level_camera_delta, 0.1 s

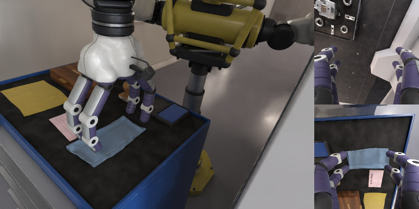R -74 353 443, 1 100 0, -65 0 -76, 139, tips 29 -82 235, 29 82 235, -29 82 235, -29 -82 234. L 902 283 401, 0 100 0, -91 0 41, 202, tips 29 117 235, 29 -117 234, -29 -117 234, -29 117 234. Camera 417, 6 54 84, 99 -10 0

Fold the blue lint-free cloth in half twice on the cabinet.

R514501491499498499494t500503500i500496500m500495500r500504500 L500500500500500500500
